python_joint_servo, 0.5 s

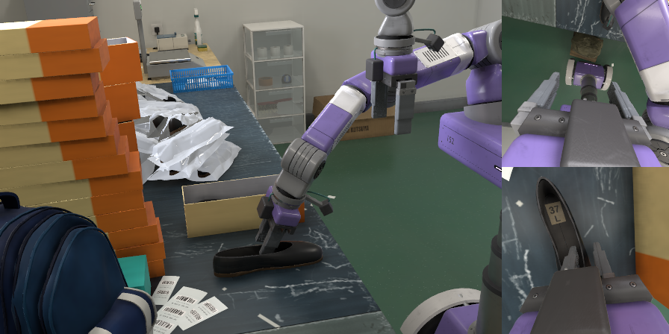R joints -9 96 31 35 -84 62 49, 650 21 34, 34 -22 -91, 1 -97 24, 31. L joints -18 21 -1 108 -22 59 30, 416 107 316, 0 0 -100, 0 -100 0, 94. Torso joints 257. Camera 817 971 613, -14 -91 -38, -98 17 -6
right.servo_j([-0.164, 1.674, 0.537, 0.619, -1.464, 1.077, 0.850])
right.gripper.move(0.031)
left.servo_j([-0.309, 0.366, -0.015, 1.877, -0.385, 1.038, 0.515])
left.gripper.move(0.094)
torso.move(0.257)

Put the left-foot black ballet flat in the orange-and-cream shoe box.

right.servo_j([-0.165, 1.682, 0.536, 0.606, -1.463, 1.073, 0.844])
right.gripper.move(0.000)
